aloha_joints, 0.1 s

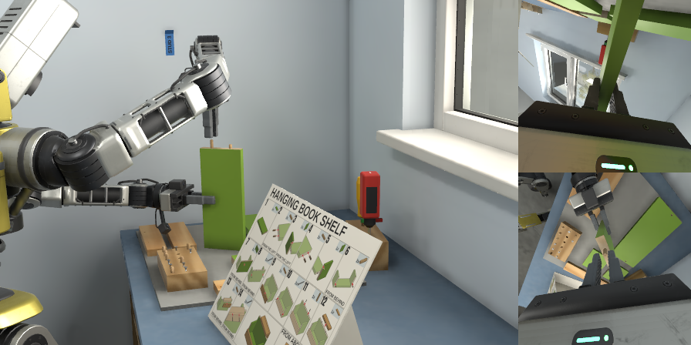R joints 121 35 -106 68 -67 101 -57, 518 -242 313, 0 0 -100, 100 -2 0, 14. L joints 58 -4 -73 52 -25 31 77, 518 -237 140, 13 -99 1, 99 13 0, 18. Torso joints 356. Base. Camera -1061 -1140 613, 88 43 -22, 43 -90 -3
[1.018, -0.061, -1.271, 0.905, -0.432, 0.542, 1.349, 0.16, 2.116, 0.610, -1.855, 1.195, -1.169, 1.770, -0.992, 0.13, 0.356, 0.000, 0.000, 0.000]

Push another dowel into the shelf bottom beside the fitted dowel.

[1.018, -0.062, -1.271, 0.902, -0.432, 0.544, 1.350, 0.00, 2.116, 0.610, -1.855, 1.195, -1.169, 1.769, -0.992, 0.00, 0.355, 0.000, 0.000, 0.000]
